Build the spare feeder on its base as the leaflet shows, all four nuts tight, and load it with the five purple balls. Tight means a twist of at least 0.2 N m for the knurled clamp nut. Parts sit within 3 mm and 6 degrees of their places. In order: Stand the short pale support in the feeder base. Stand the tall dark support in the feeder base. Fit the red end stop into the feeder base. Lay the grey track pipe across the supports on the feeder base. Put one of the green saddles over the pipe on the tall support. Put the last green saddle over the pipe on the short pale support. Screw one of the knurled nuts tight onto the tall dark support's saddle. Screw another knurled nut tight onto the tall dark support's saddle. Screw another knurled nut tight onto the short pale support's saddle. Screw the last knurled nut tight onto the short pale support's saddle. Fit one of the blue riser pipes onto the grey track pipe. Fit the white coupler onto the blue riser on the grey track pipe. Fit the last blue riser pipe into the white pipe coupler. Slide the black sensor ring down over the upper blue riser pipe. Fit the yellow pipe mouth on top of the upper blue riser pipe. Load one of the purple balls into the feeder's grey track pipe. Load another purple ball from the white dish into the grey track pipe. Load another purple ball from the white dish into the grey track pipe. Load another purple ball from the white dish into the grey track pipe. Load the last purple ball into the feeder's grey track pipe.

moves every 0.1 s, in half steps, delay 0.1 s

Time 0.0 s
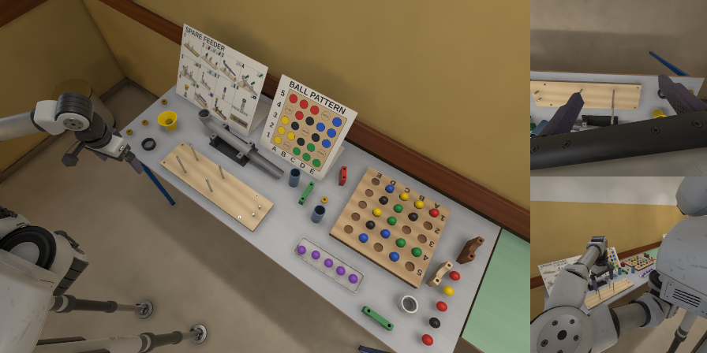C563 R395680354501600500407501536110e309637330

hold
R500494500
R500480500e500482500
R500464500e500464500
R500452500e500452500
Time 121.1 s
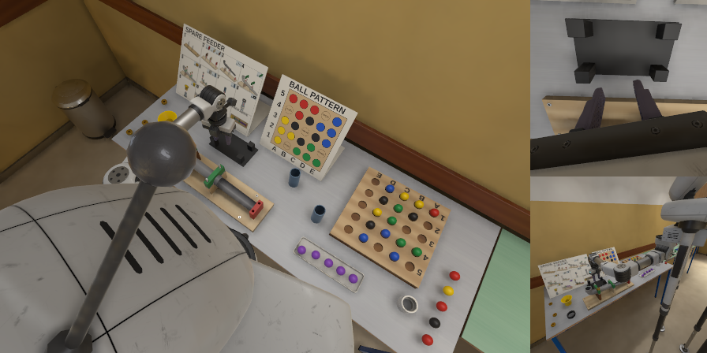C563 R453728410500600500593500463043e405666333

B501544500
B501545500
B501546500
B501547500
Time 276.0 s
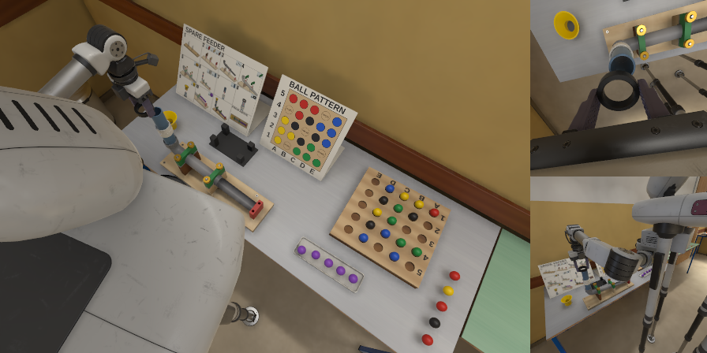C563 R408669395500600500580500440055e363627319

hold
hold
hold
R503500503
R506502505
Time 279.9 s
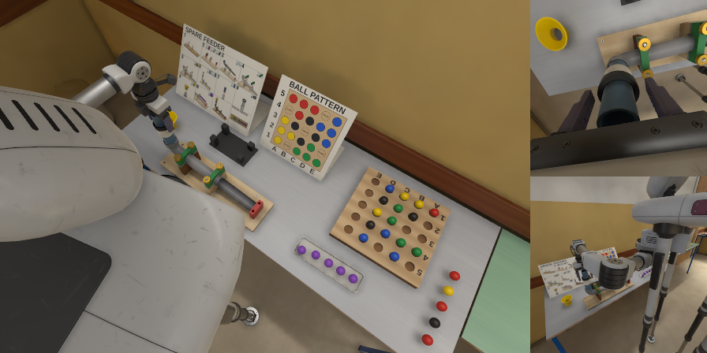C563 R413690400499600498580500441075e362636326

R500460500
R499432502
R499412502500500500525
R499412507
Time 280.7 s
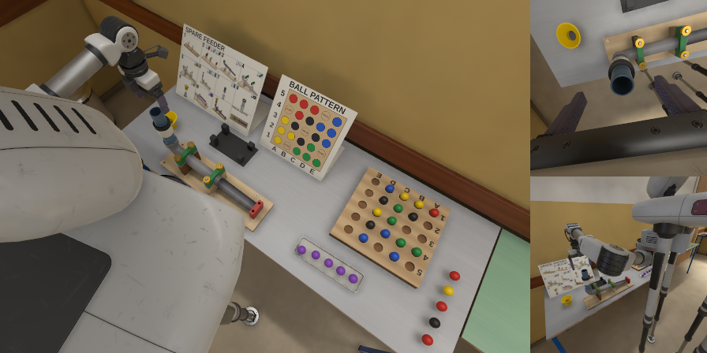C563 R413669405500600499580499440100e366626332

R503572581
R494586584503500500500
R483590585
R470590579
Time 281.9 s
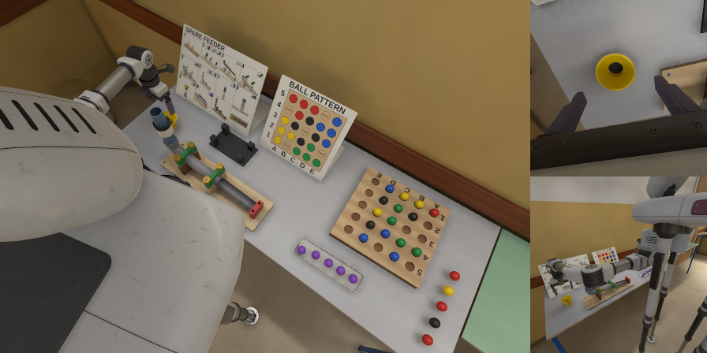C563 R396723443500600499580499440100e375656356

R499542502
R499520502
hold
R500500500
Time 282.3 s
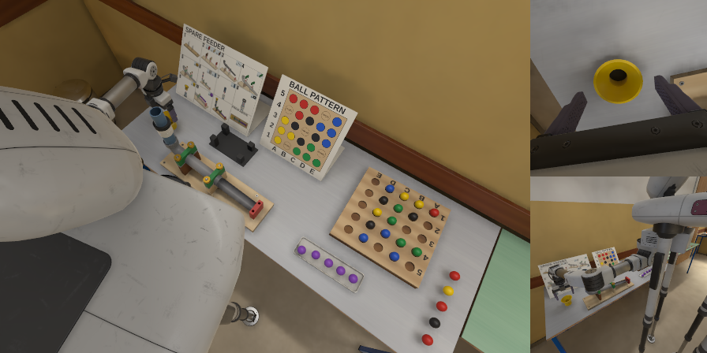C563 R396730443500600500580500440100e375658356

hold
R498502499
R498512499
R498526499
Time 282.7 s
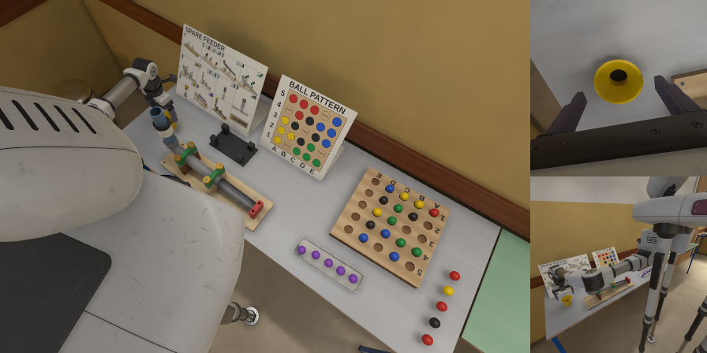C563 R396731443500600500580500440100e375659356

R498538499
R498544499
R500538500
R500528500
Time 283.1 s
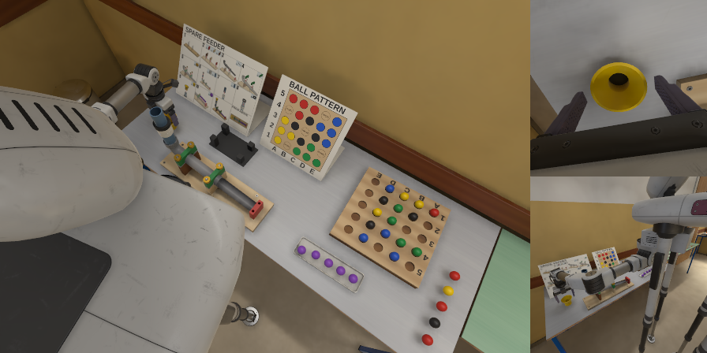C563 R395739443500600500580500440100e375663356

R500514500
hold
hold
R500500500500500500460
R500500500500500500460
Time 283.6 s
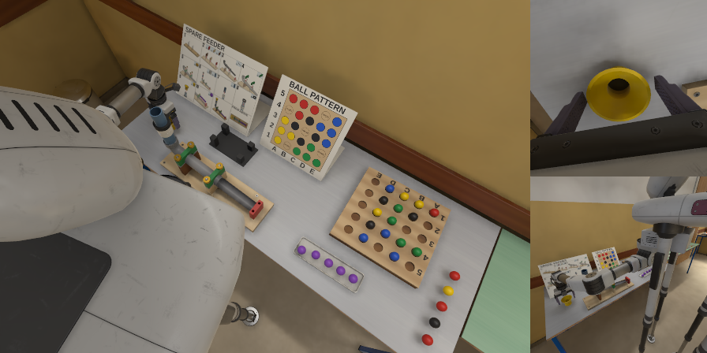C563 R395741443500600500580500440100e376664357

R500500500500500500460
hold
R500500500500500500460
R500500500500500500460
R500500500500500500490
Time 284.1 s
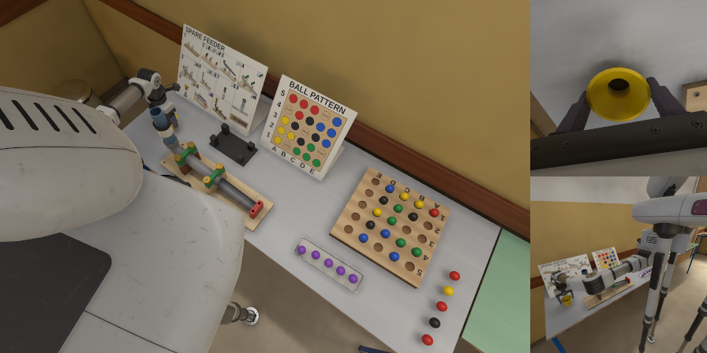C563 R395741443500600500580500440078e376664357

R500500500500500500490
R500500500500500500490
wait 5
R500484500
R500460500
R498426499
R498400499
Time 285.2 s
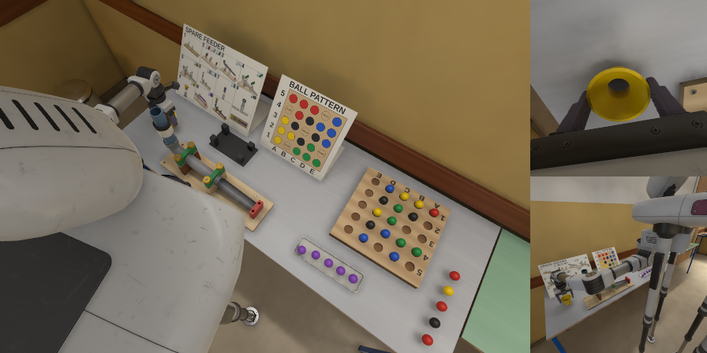C563 R395736443500600500580500440078e375660356

R500382497e492446491
R501378493e493444489
R503376490e495444488
R506376484e496440486
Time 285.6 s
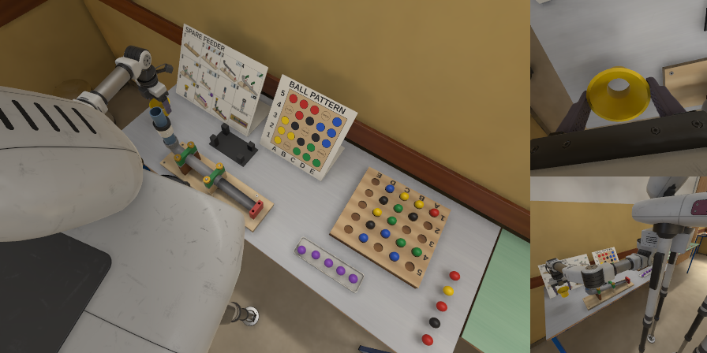C563 R396712442500600500580500440078e373648353

R508378475
R510382467
R516388453
R519394440
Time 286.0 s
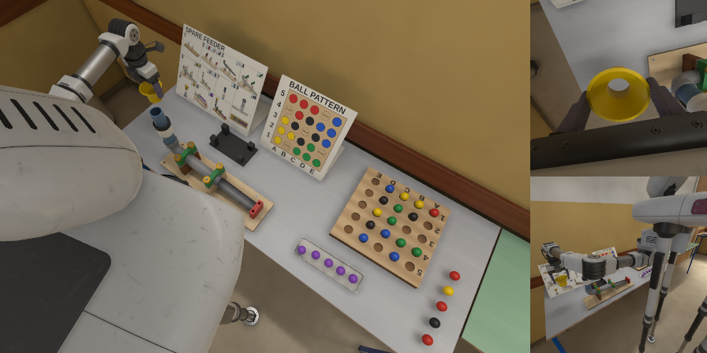C563 R398686436500600500580500440078e372635348

R522400430
R525404424498498499500
R528412417
R529420412
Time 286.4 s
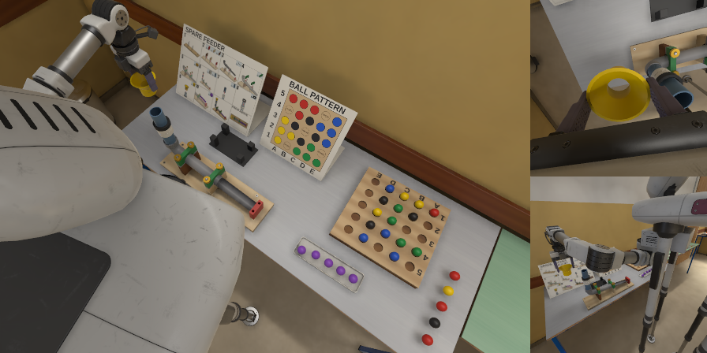C563 R402668423500600501580500440078e370627340

R532438409
R529460412
R524496428
R518526450
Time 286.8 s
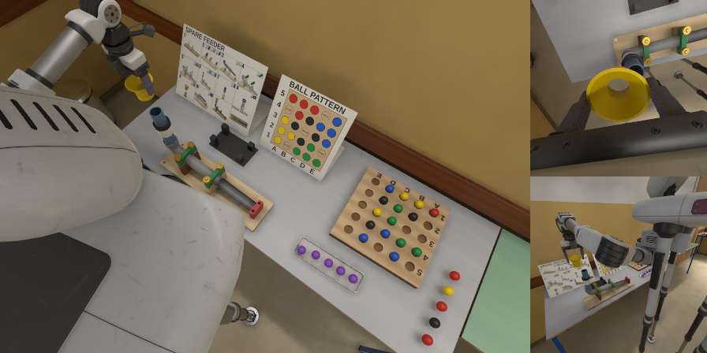C563 R409654404500600500580500440078e368619327

R511540475
R503536490500500500500
R500520497
hold
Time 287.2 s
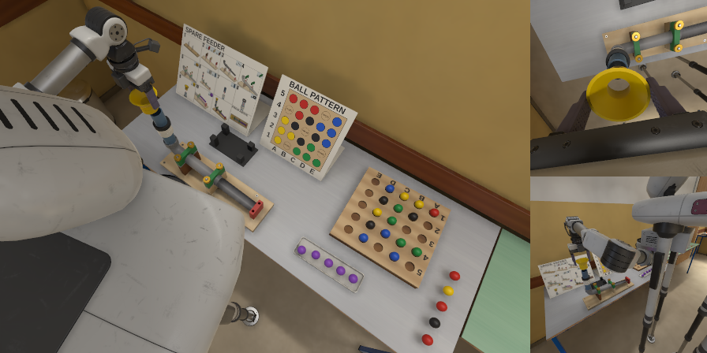C563 R411661397500600500580500440078e365622322

R500500500
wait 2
R503502503
R505506507
R506508508
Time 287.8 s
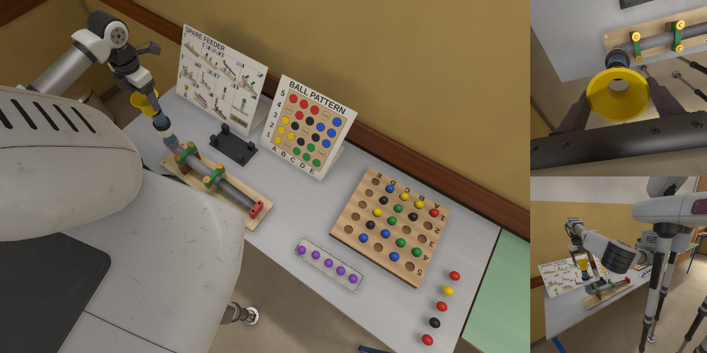C563 R411661397500600500580500440078e365622322

R505508507
R505508507
R503510505499500502500
R505510504
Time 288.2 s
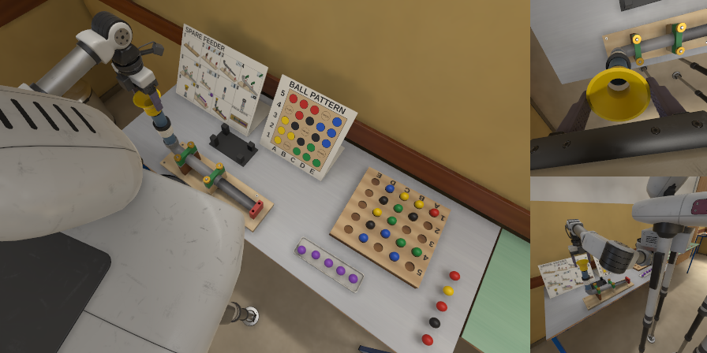C563 R413664399500600500580500440078e365623325

R503510503
R502510501
R500512500
R500512500
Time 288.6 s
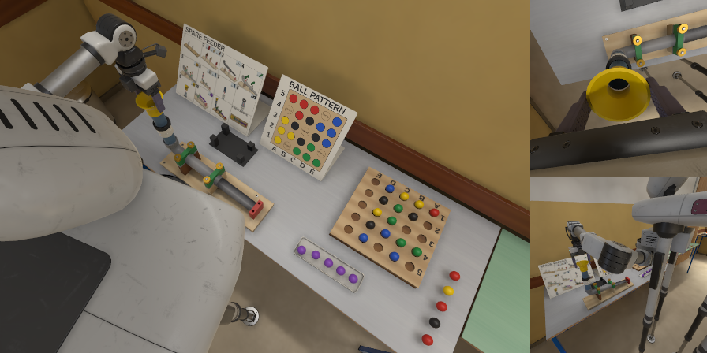C563 R413666400499600499580500440078e365624325

R500512500
R500510500
R500510500
R500512500
